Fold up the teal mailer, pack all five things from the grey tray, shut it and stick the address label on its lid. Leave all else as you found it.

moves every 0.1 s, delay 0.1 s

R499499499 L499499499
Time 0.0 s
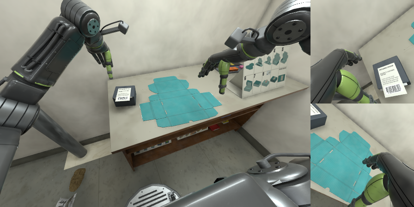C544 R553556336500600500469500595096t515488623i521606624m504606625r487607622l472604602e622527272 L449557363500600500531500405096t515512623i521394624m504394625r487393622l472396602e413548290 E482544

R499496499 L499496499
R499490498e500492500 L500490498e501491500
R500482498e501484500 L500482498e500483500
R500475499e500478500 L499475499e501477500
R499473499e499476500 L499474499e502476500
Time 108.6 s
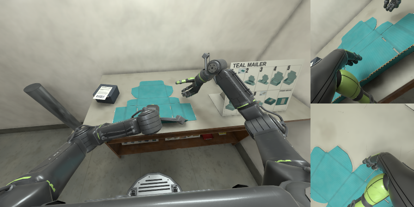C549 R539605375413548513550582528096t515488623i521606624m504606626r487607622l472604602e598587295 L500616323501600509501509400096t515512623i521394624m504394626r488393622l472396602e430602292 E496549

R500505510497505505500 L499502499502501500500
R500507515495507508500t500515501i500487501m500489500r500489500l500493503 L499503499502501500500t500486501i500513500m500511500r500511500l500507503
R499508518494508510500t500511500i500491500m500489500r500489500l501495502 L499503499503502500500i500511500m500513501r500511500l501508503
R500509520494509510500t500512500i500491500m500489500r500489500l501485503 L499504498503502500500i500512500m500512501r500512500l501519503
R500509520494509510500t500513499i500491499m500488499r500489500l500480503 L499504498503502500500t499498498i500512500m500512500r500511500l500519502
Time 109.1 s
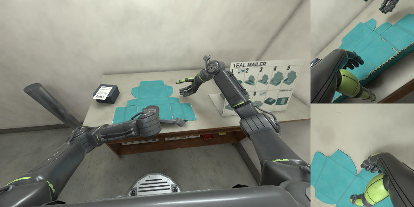C549 R539608381410539518542589517068t515507625i521590626m504591626r487592622l472595607e594588297 L500617323501599512498512401071t516496626i521411625m504409625r488408622l472406607e428603291 E496549

R501508520494509510500t500511499i500492499m500488499r500488500l500484501 L500505499503502500500t500491499i500512500m500512499r500512500l500513500
R500509520494509510500t500507500i500489500m500488500r500488500l500495500 L499505499503502500500t500489500i500512500m500513500r500512500l500505500
R499508520494509510500t500501500i500490500m500495500r500495500l500497500 L499504498503502500500t500488500i500510500m500511500r500512500l500505500
R499508519494509510500t500501500i500495500m500496500r500496500 L499504498503502500500t500489500m500505500r500505500
R499505514496507508500m500499500 L499503498503501500500t500489500m500503500r500504500l500503500
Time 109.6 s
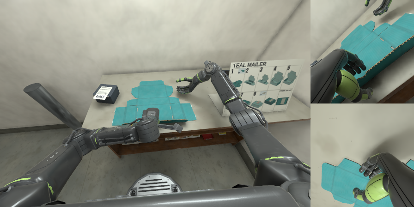C549 R540613393407524529525597500037t515522624i521574626m504573625r488574622l472576609e586587303 L500620323501598518495518402040t515485624i521430626m504430626r488428622l472427609e426604289 E496549

R500503509497505505500t500512498i500495499m500496499 L499502499502501500500t500496499i500504499m500503499
R500501504t500503500i500497500m500499500 Lt501485496i499510497m500506498
Rt501512497i500492498m500496499 Lt500496499i500502499m500501499
R499499499t500494501i500501500m500500501 Lt501488497i500504499m500502499
Lt500503502i500496502m500498501
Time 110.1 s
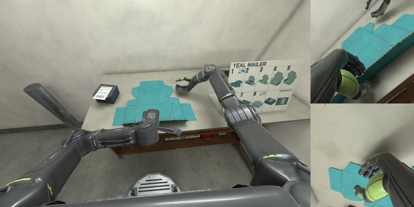C549 R540615399408518535516598494025t516529623i521568625m504570625r488572622l472574609e581586306 L500622323501598521493521402017t516469622i521439623m504436624r488432622l472430609e425604288 E496549

R499498498500500500500t499492502 Lt500495499i500502500m500501500
Rm500501500 Lt499507502i500495501m500497501
Lm500498501
Lt499501502i500502501m500503501r500505500l500505500
R499499499 Li500503500
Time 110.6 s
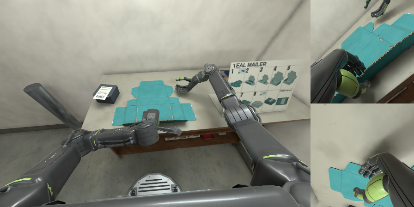C549 R540615398408518535516598494033t515523625i521571625m504571625r488572622l472574609e581586306 L500622323501598520493520402022t515471624i521434625m504433625r488432622l472430609e425604288 E496549

Lt500496500i500505500m500505500r500506500l500505500
Lt500495500i500505500m500506500r500506500l500505500
Lt500495500m500506500r500506500l500505500
Li500505500m500506500r500506500l500505500
Lt500495500i500505500m500506500r500506500l500505500
